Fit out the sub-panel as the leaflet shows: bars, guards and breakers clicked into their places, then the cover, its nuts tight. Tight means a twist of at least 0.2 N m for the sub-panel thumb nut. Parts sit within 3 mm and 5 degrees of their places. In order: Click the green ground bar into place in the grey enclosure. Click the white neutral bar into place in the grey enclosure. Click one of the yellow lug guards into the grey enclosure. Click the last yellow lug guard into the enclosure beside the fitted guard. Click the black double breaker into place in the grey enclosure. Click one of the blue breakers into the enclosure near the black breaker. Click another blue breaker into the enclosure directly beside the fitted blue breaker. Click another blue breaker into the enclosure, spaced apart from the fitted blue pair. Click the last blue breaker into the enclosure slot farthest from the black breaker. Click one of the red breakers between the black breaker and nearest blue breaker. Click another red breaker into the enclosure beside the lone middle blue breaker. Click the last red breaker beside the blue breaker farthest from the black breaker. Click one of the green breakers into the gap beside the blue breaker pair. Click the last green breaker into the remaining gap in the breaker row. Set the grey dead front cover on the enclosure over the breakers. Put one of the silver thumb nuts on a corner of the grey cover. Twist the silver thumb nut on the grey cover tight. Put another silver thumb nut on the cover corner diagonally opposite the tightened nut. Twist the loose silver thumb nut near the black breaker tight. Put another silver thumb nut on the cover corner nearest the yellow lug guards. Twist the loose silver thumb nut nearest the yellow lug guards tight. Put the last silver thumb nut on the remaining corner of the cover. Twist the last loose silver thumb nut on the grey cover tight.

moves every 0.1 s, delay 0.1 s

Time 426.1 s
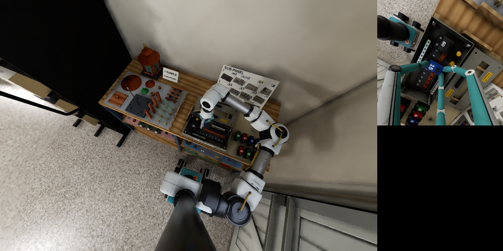C569 R528704336500600500538500592030t500460700i508508701m492508701e605644294

hold
R498503500500500499500
R498508500501499498500
R498514500
R498517500
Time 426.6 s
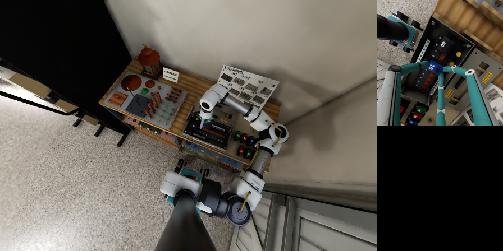C569 R528707337502600500538499593030t500460700i508508701m492508701e604645295

R498519499
R498520500
R499519499
R499518499
R499516499
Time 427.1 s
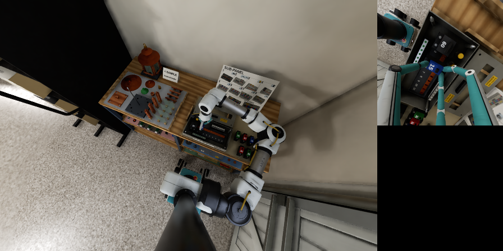C569 R528715337502600501538499593030t500460700i508508701m492508701e604649295

R499515499
R499512500
R499511499
R498510500
R498510499
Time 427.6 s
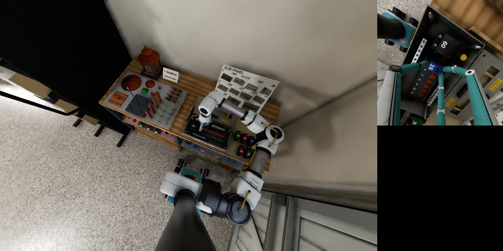C568 R528721337502600501538499593030t500460700i508508701m492508701e605652295

R498510500
R499510499
R499510499
R499512499
R500513500t500503499i499494499m501495498
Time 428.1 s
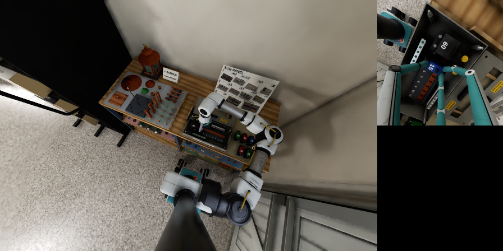C568 R528723337502600501538499593030t500460700i508508700m492508701e605654295

R499513500t500506498i499491498m502491497
Rt500509497i499488497m503488496
R499511498t500513498i499485498m504485497
R498507498t500518499i498483498m505483497
R498502497t500518500i498481499m506482498
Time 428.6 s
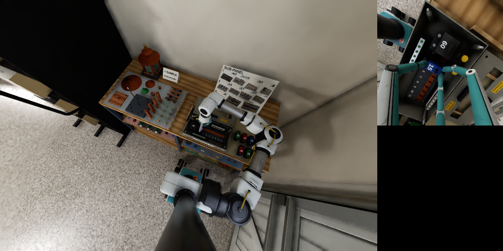C568 R528723338501600501537499593030t500457699i508506699m491506699e604654296

R498498497
R498495497
R498495496
hold
hold
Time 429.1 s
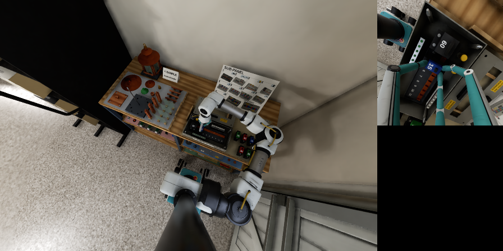C569 R528722337502600501538499593030t500456701i509505701m491505701e604653295

hold
Rt500477499i510506500m490506500
R497497497499500500500t500473499i513508500m487507500
Rt500472499i513507499m487507499
Rt500493499i508504500m491505500
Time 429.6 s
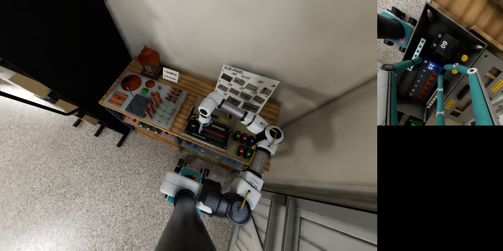C568 R528722337502600500538499593065t500430700i521512701m480512701e605653295

Rt500509500i499499499m501500499
Rt500513500i495497499m504498499
Rt500511500m505497499
hold
hold
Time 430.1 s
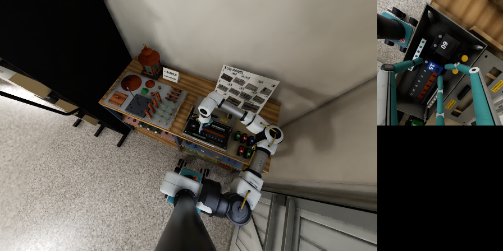C568 R528722337502600500538499593054t500442700i518510700m482511700e605653295

Rt500501500
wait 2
R500489499
R503479498
R516470495
R532467492
R549472488
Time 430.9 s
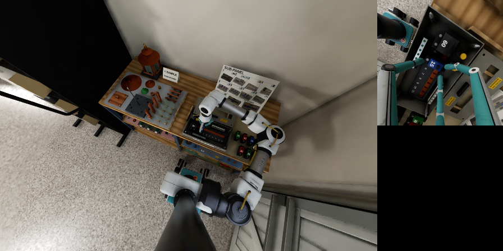C569 R529717336502600500538499593052t500444700i518510700m482510700e606650294

R561479486
R567487483
R569493483e545496448
R570496483
R570498483500501500500
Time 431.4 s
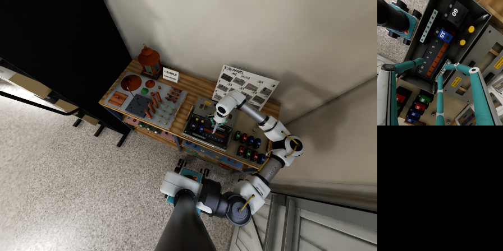C568 R555709331501600500538499593052t500444700i518510700m482510700e625647274

R570499482
R570499482
R570499482
R570499483
R570499483
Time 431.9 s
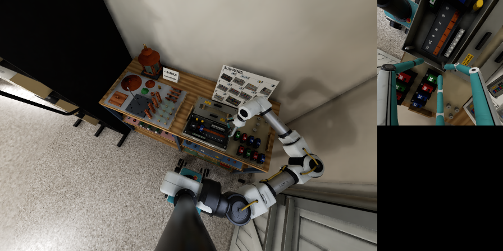C568 R584709325501600501539499592052t500444700i518510700m482510700e638648253

R570500483
R570503483499501500500
R568506483
R559511485
R547516488
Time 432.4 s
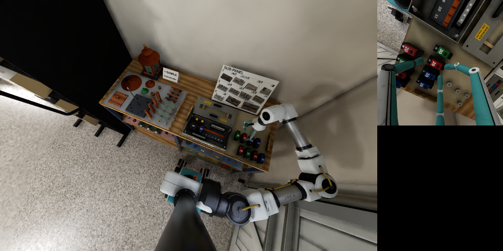C568 R612711319500600500539500592052t500444700i518510700m482510700e642650235

R529520492e503503481
R515521495
R505515498
R501508499
hold
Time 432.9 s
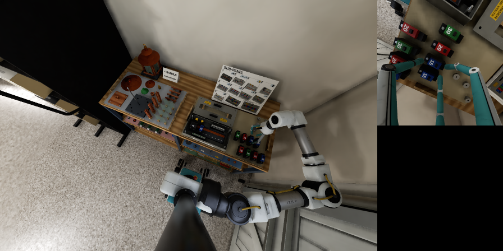C568 R621718316500600500539500592052t500444700i518510700m482510700e643651231

hold
hold
hold
R497503499501499500500
R497507500
R497512499
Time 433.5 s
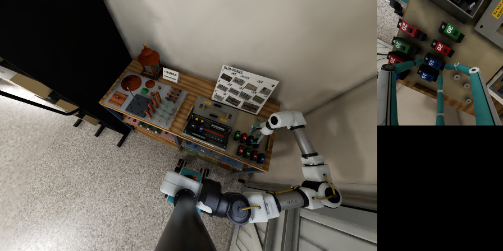C568 R621720316500600500539500592052t500444700i518510700m482510700e643651230

R498514500500499501500
R498514500
R499511500
R498507499
R498504498
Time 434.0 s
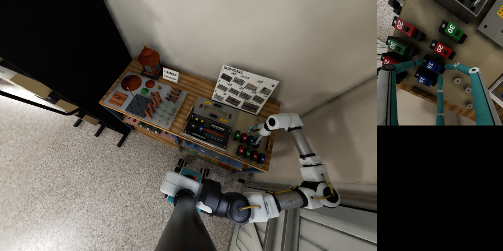C568 R621725316499600500538500593052t500444700i518510700m482510700e643653230

hold
hold
hold
hold
Rt500518500i490494500m510494500
hold
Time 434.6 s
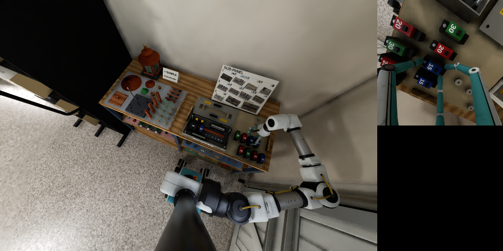C568 R621726316499600500538500592051t500444700i517510700m483510700e643653230

hold
Rt500510499i492496498m506496499
Rt500516498i489493496m508493497
Rt500521497i485490494m511490495
R499499500t500525496i486487493m512488494
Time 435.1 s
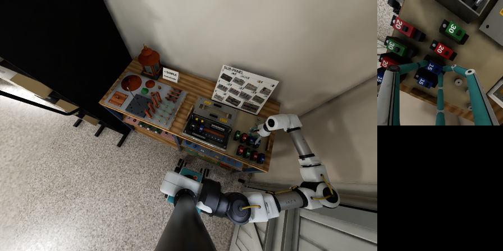C568 R621726316499600500538500592031t500457700i508508700m491507701e643653230

Rt500526495i486484492m513485492
Rt500527494i487481491m514482491
hold
hold
R499491500
R499483500
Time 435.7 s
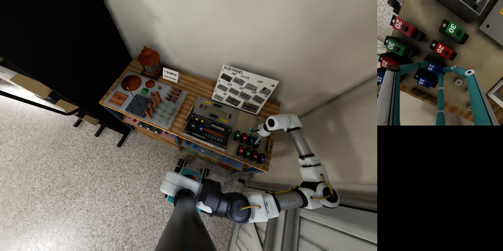C568 R621726316499600500538500592029t500459700i507508700m492507700e643653230

R498471500
R497461499
R494450499
R488443501
R472448505
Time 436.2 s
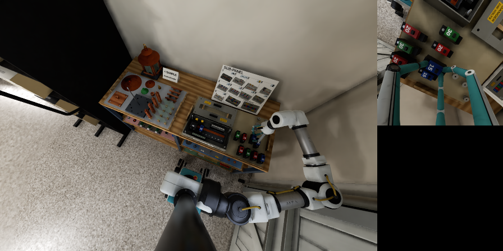C568 R620711317499600501538500592029t500459700i507508699m492507700e643649231

R455459509e495486527
R441472512e493488534
R433483514499499499500
R430490514
R429494515
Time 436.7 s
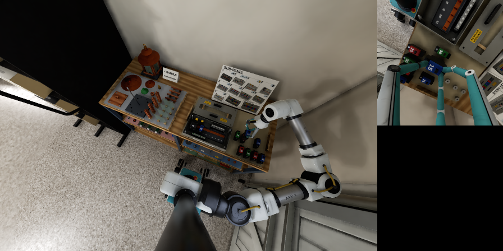C568 R599699321500600500537500593029t500459700i507508699m492507700e640644245

R429496514
R429498514
R429499514e476496549
R428499515
R428499515
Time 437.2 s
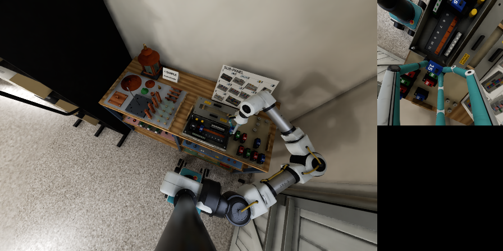C568 R571699327501600500537500593029t500459700i507508699m492507700e631643265

R429499514
R430501514
R432503513500499500500
R439507512
R448509510
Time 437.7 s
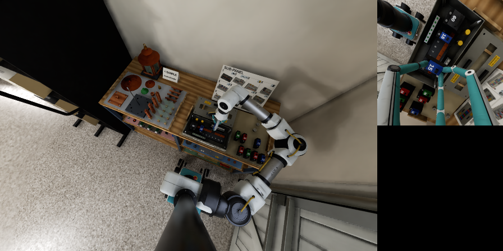C568 R544700332501600499537500593029t500459700i507508699m492507700e616642284

R462512507
R474513504
R485510502
hold
hold
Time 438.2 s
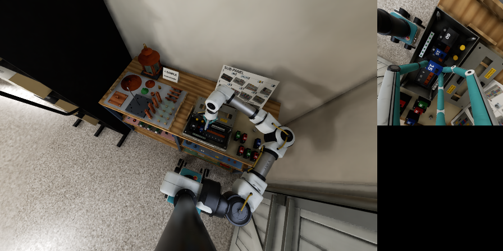C569 R535705334501600499536500593029t500459700i507508699m492507700e610644290

hold
hold
R499504499
R499509499
R499515499e504505497
R498517499e503507498
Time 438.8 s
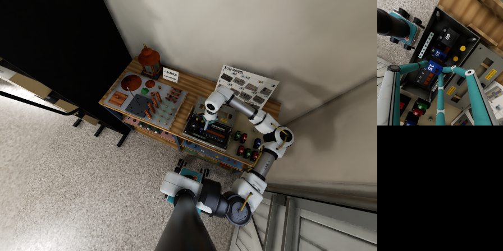C568 R534707334501600500536500593029t500459700i507508699m492507700e610645291

R498519499
R498520499
R497519500
R497518501
R497516500
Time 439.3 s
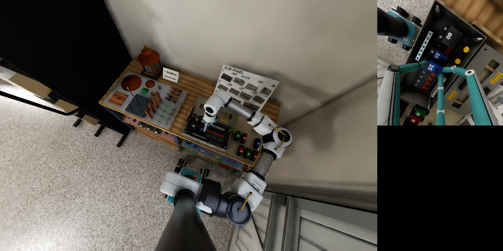C568 R534715334501600500536500593029t500459700i507508699m492507700e610649291

R497515500
R498512500
R498511500
R499510499
R499510499
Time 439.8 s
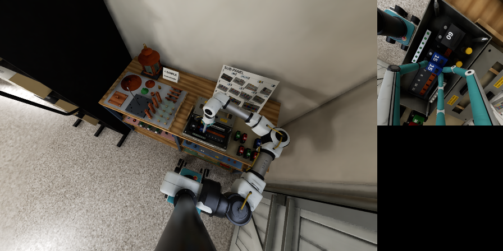C568 R534721335501600500536500593029t500459700i507508699m492507700e610652291

R499510499
R498510499
R498510499
R499512499t500506500i502494500m501495500
R499513499t500509500i503491501m502492501
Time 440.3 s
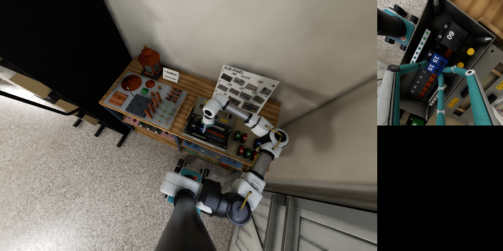C568 R534723335500600500536500593029t500459699i506508699m492507699e610653291

R499513499t500512500i504488501m503489501
Rt500516500i504485501m504486501
Rt500521498i505483500m504484500
R498510498t500524497i505481500m505483499
R497506498
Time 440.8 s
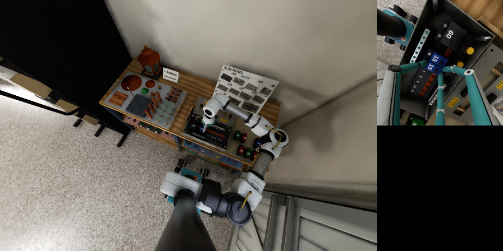C568 R534723336500600500537500593029t500457701i508506701m493506701e610653292

R497501498
R497498498
R497498497
hold
Rt500510497i498498496m498499497
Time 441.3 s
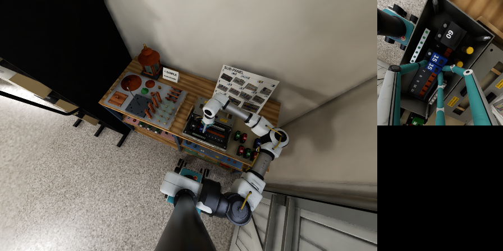C568 R534722335501600500537500593030t500457701i509506702m492506703e609652291

Rt500513496i501499496m493501497
Rt500514496i502499496m490501497
Rt500517495i500493495m495495496
Rt500495499i508500497m491500497
Rt500482499i512502498m492501498
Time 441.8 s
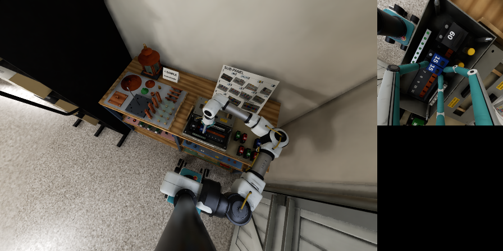C568 R533723334501600500536500593036t500459698i510510697m485510698e610653291

Rt500473500i517504501m492503501
Rt500479500i512506504m501503503
Rt500498501i500501503m504500502
Rt500509501i493497501m505498501
Ri492495500
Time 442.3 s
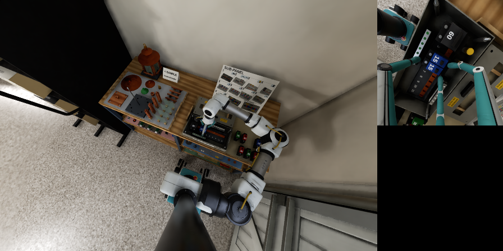C568 R533722334501600500536500593059t500439699i522513700m482511700e610652291

Rt500505501
Rt500502500
Rt500501500i499499500
hold
Ri498498499
hold
Ri497497499
hold
R499498500
R499489499
R502479499i498497500
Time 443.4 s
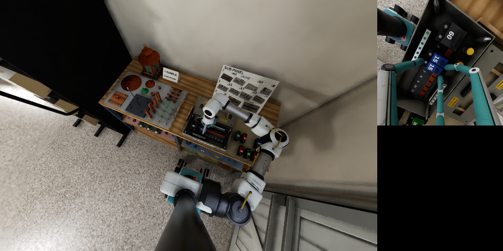C568 R534722334501600500537500593050t500444699i516510699m483511700e610652291

R513470496i499498500
R528467492i501501501
R544470489i502502500
R556477485500501500500i502502500
R563486483
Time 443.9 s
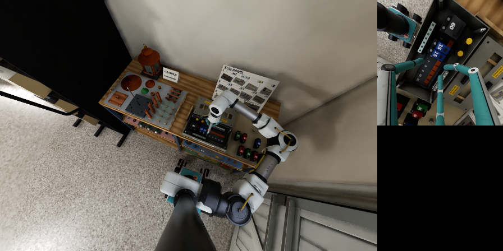C568 R546711332500600500537500593050t500444699i517509699m483511700e619647283

R566491483
R567495482m500499500e537498447
R568497482
R568498482
R568499482
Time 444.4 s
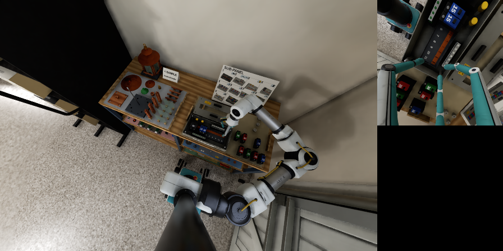C568 R573709325500600500537500593051t500444699i517510699m483510700e633646262

R568499482500501500500
R568499482
R568499482
R567499483e513500452
R567500483500501499500e511500453
